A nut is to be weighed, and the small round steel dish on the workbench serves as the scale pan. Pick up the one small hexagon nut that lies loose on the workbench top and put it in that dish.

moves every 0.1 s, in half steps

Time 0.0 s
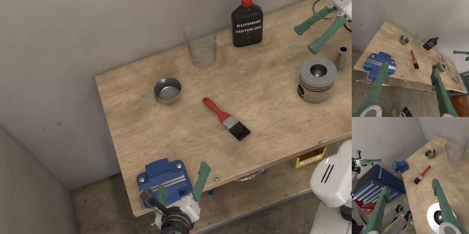C558 R559742453422552467489541590124e678733437 L469749353504553585588457523124e445739225

R500500500500500500489
R495502497
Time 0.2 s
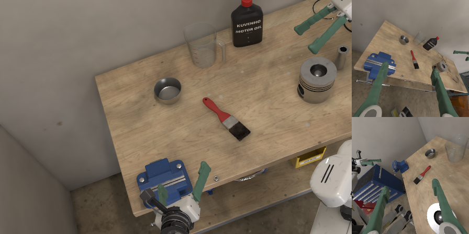C558 R559742452422552467489541590124e678733437 L469749353503553585588457523124e445739225

R485506489501500498478
R470512480505502496500
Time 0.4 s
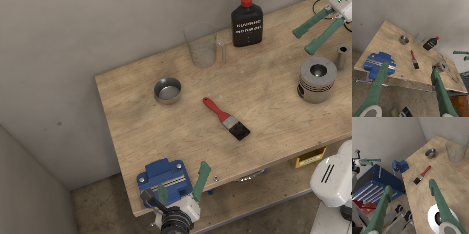C558 R557743451422554467490541591102e677733437 L469749353503553585588457523124e445739225

R452520468506504494483
R435526456509504492500
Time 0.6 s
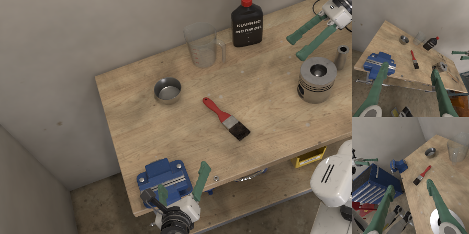C558 R550746447423557470492539592091e675733440 L469749353503553585588457523124e445739225

R428530448511506488485
R426534444512508486500e428502562
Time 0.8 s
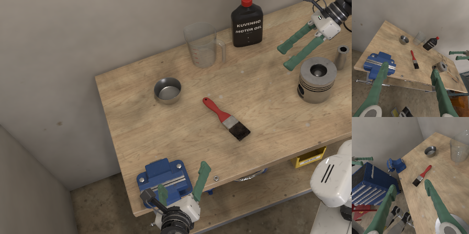C558 R542749441426562474497535594080e670733445 L469749353503553585588457523124e445739225

R427534442515508486485
R434530446514506487500
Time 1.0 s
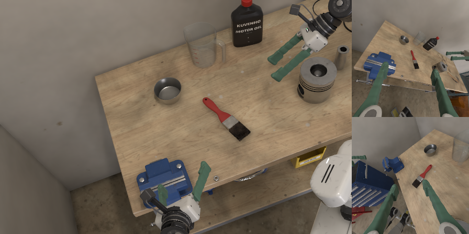C558 R534753435429567480501529596068e659733454 L469749353503553585588457523124e445739225

R447528456511506488500
R456526461509506489500
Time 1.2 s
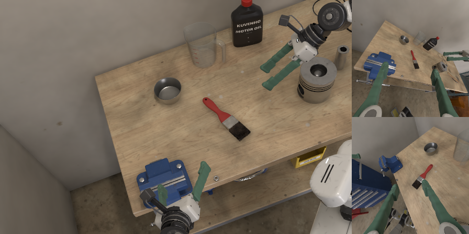C558 R528756431431571484504526597068e646735462 L468749353503553585588457523124e445739225

R462520467508504491489
R471514474508502493500
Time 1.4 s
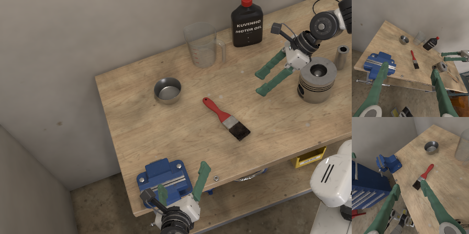C558 R524758427434574487506523597057e633736467 L468749353503553585588457523124e445739225

R478514478506502494500e431488516 Le498500499
R481512480506504494500e456472509
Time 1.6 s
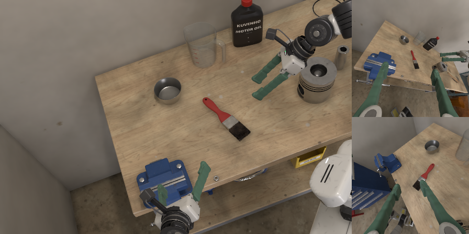C558 R522759425435575489508521597057e625736469 L468749353503553585588457523124e445739225

R481510480506502494500e459466504
R481512480506502494500e460466502
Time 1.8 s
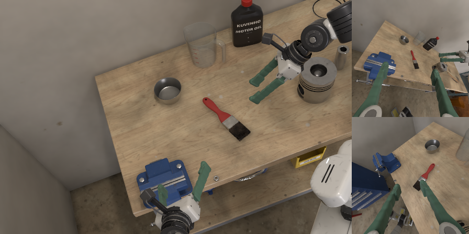C558 R520761423437577491509519598057e620732470 L469749353503553585588457523124e445739225

R479514481505502496489e459470500
R468520468507504492500e429454499
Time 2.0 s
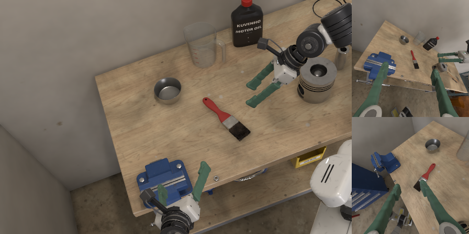C558 R518762421438578493510517598057e616728470 L468749353503553585588457523124e445739225

R453530453511506488500e390428490
R444536445514506487485e376412475
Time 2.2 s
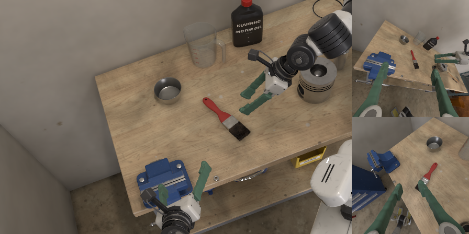C558 R511766415442582499513511598044e604721469 L469749353503553585588457523124e445739225

R444538441512506486500e375410461
R447542440511506488500e375414445
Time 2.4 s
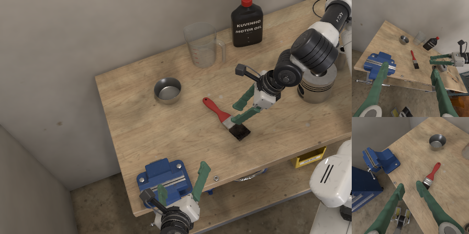C558 R505771408447585504516506598035e590711465 L468749353504553585588457523124e445739225

R446548437510506490500e375424433
R447550435508504493500e381446430
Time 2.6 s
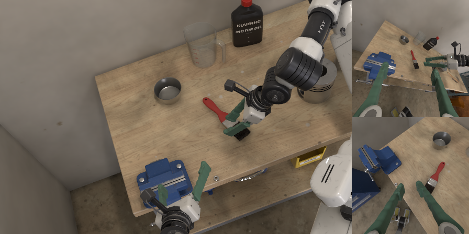C558 R500775404450586507518502598035e575702458 L469749353504553585588457523124e445739225

R448554434505502496500e393466432
R451560433e406482435
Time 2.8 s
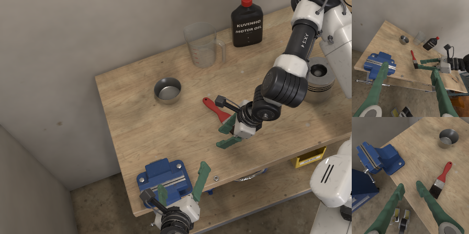C558 R492782395452587510520499598035e563698451 L468749353503553585588457523124e445739225

R457566434e415490435
R466570439e420510443
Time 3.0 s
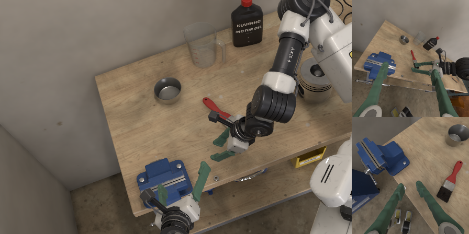C558 R488790388452587511520499598035e553696443 L469749353503553585588457523124e445739225

R475572447e426532456
R484570459e438542467
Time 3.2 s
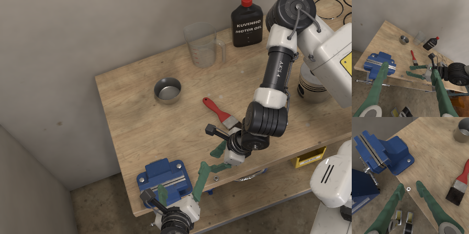C558 R485798383452587510520499598035e544699438 L468749353503553585588457523124e445739225

R494560471
R501546482
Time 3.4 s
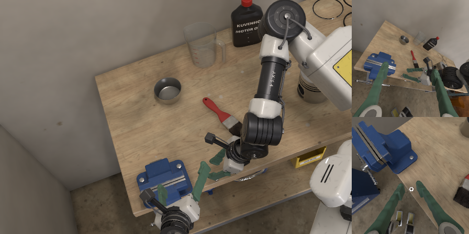C558 R485804380452587510519499598035e539703435 L468749353503553585588457523124e445739225

R505530491
R505516496
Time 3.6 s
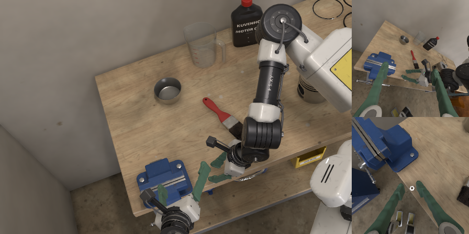C558 R485806380452587510519500598035e536706434 L469749353503553585588457523124e445739225

R502506497
hold
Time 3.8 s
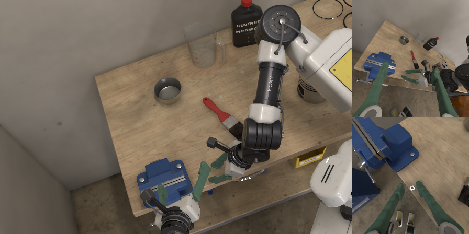C558 R485807379451587510519500598035e536707434 L469749353503553585588457523124e445739225

hold
R499516502500500500492
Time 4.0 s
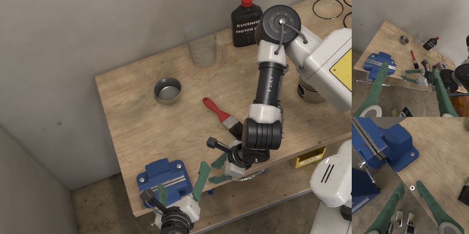C558 R485807379451587510519500598035e536707434 L469749353503553585588457523124e445739225

R495530504
R494534506
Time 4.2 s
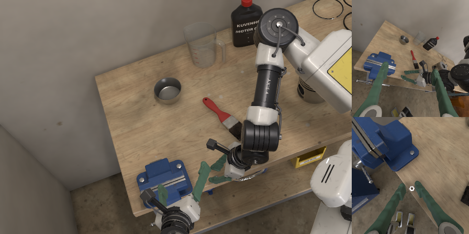C558 R484811380451587510519500598027e535710435 L469749353503553585588457523124e445739225

R494530506
R495526504
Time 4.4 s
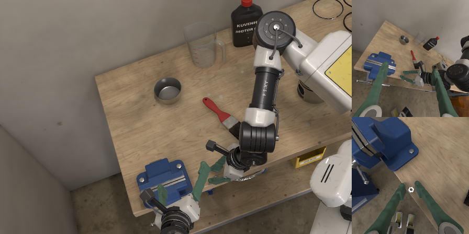C558 R484815380451587510519500598027e534713435 L468749353503553585588457523124e445739225

R498522503
R498516503
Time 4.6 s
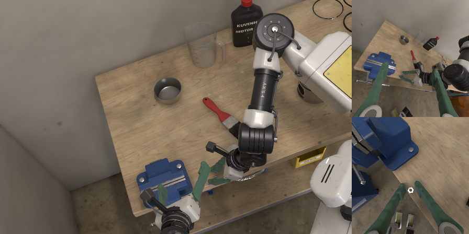C558 R484817381451587510519500598027e534715436 L469749353503553585588457523124e445739225

R499512502
R500510500e498502499
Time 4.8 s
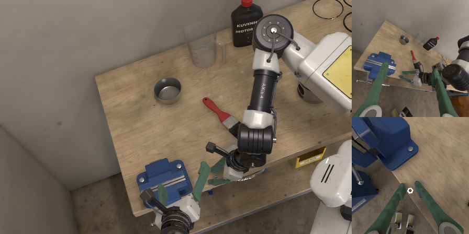C558 R484818381451587510519500598027e533716436 L469749353503553585588457523124e445739225

R501508498e498502499
Re498502499
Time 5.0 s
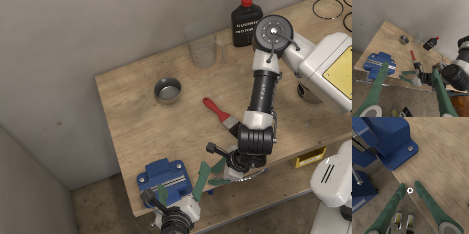C558 R484818381451587510519500598027e533716436 L469749353503553585588457523124e445739225

R500504500
hold
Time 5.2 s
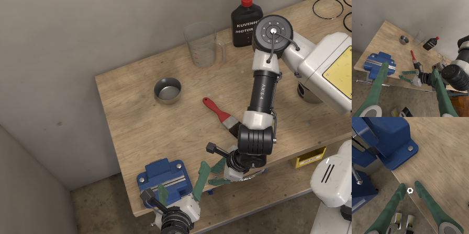C558 R484818381451587510519500598027e533716435 L469749353503553585588457523124e445739225

R500504500498500499473
hold
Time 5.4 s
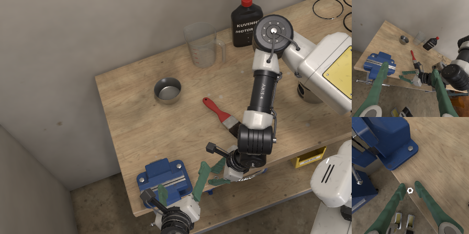C558 R484818381451587510519500598027e533716436 L469749353503553585588457523124e445739225

hold
R499504497
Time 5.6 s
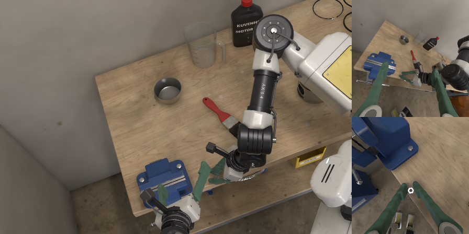C558 R484818381452587509519500598016e533716436 L469749353503553585588457523124e445739225

hold
hold
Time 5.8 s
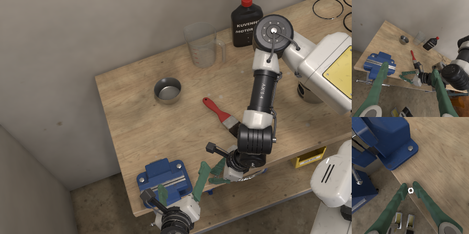C558 R484818381452587509519500598015e533716436 L469749353503553585588457523124e445739225

hold
hold
R499490502
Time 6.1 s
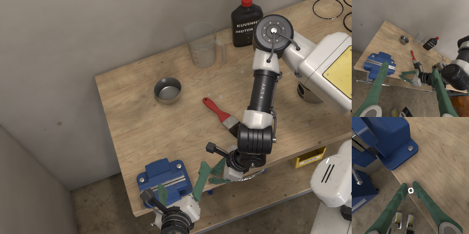C558 R484818381451587509519500598015e533716436 L469749353503553585588457523124e445739225

R496476507
R486456524
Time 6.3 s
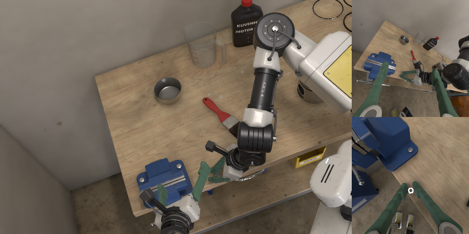C558 R483816382451587509519500598015e535715437 L468749353504553585588457523124e445739225

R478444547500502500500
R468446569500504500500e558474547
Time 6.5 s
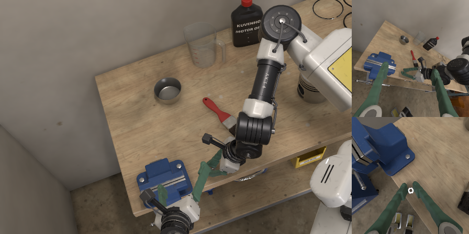C558 R482812385452587510519500598015e540712441 L468749353504553585588457523124e445739225

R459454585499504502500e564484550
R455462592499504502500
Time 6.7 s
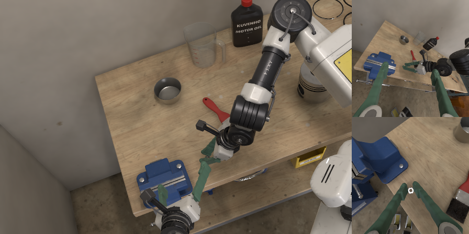C558 R478806393452587510521500598015e547710446 L469749353503553585588457523124e445739225

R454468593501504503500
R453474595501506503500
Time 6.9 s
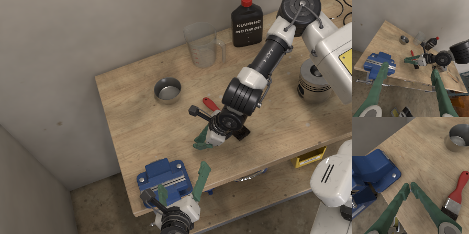C558 R473802404452587511522501597004e553710451 L469749353503553585588457523124e445739225

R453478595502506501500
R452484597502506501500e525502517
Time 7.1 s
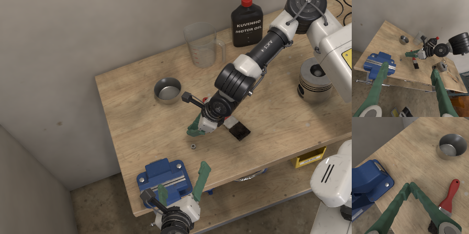C558 R467798417452587512525500597000e557712454 L469749353503553585588457523124e445739225

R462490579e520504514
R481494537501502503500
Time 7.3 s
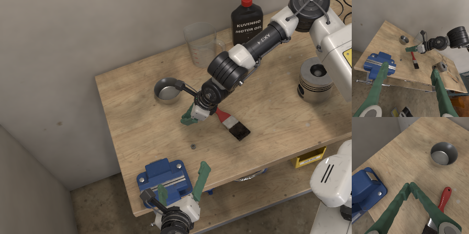C558 R463798425452587513526500596000e559712455 L468749353503553585588457523124e445739225

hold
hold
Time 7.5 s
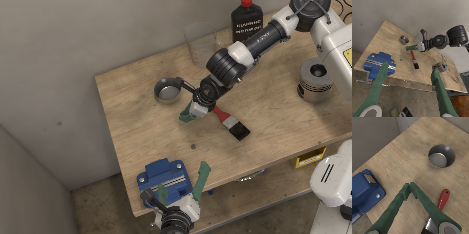C558 R462797428451586513527500596000e559712456 L469749353503553585588457523124e445739225

R501504494500496500514
R503508490500492500517
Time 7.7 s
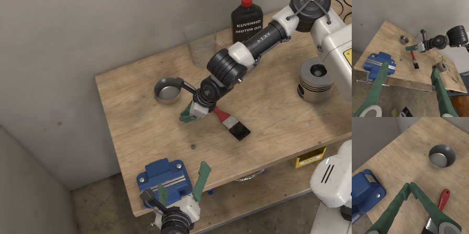C558 R462797427451586513526500597000e559713456 L469749353503553585588457523124e445739225

R508512482500486500500
R510516474500478500523
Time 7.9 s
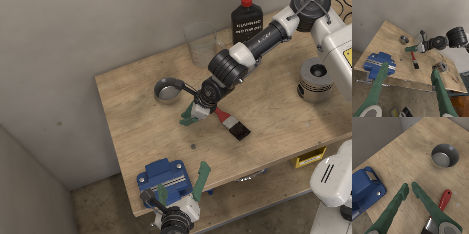C558 R463799425450586510521500598016e560713456 L468749353503553585588457523124e445739225

R512518470499472502500
R512518470499468502508
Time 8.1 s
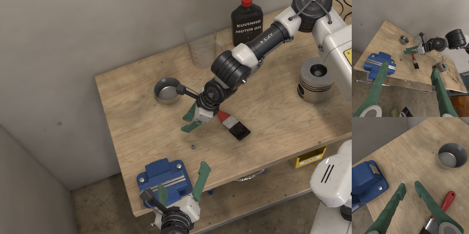C558 R464801422449586505510500599027e562715458 L468749353504553585588457523124e445739225

R512520467500466500500
R511520469500468500500
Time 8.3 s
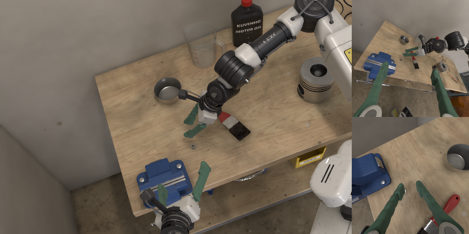C558 R465803418449586499497500600035e564718459 L469749353503553585588457523124e445739225

R510520471499470502500
R510522474499474502500e511512509
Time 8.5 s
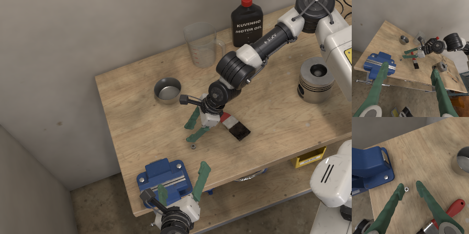C558 R466805415449586493486500599035e565720461 L468749353504553585588457523124e445739225

R509522475499478502500
R505520480500484500500
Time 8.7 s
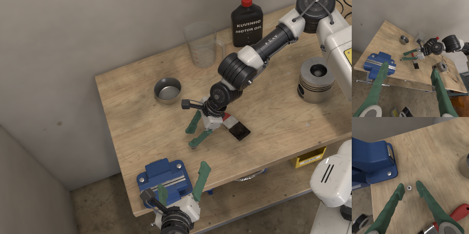C558 R467807413449586490479500598035e566721461 L469749353503553585588457523124e445739225

R503518486500492500500
R500514491
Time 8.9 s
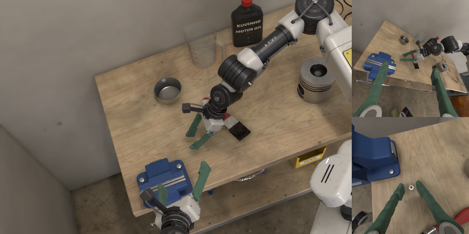C558 R468810411450586487474499597035e565722461 L469749353503553585588457523124e445739225

R501508498
R500502500
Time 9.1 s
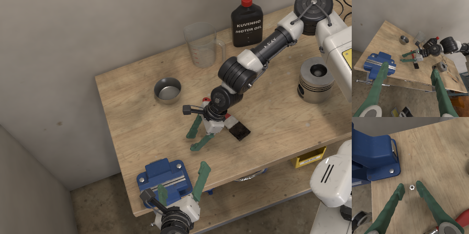C558 R468811410450586487474499597035e565722461 L468749353503553585588457523124e445739225

hold
hold
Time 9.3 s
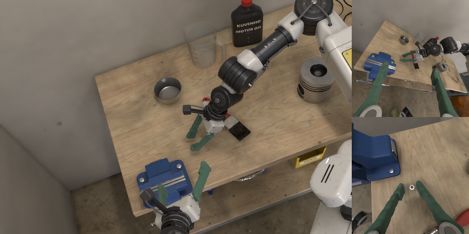C558 R468811410450586487474499597035e565722461 L469749353503553585588457523124e445739225

R496512500498496499500
R491524500498494499500
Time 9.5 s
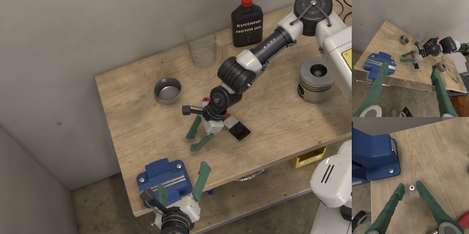C558 R467812410451586485472500596035e564723461 L469749353503553585588457523124e445739225

R490526501500492500500
R490522501500492500500
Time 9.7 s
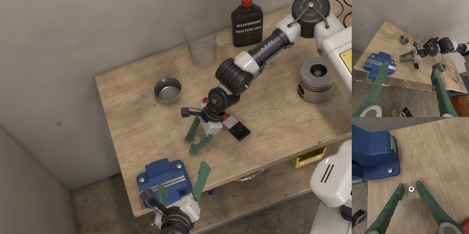C558 R466815411451586484469500595035e564725461 L468749353503553585588457523124e445739225

R496516500
R501514498
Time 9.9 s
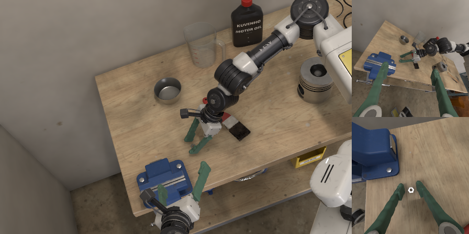C558 R465817410451586483468500595035e563726461 L468749353503553585588457523124e445739225

R500512500
R499508502
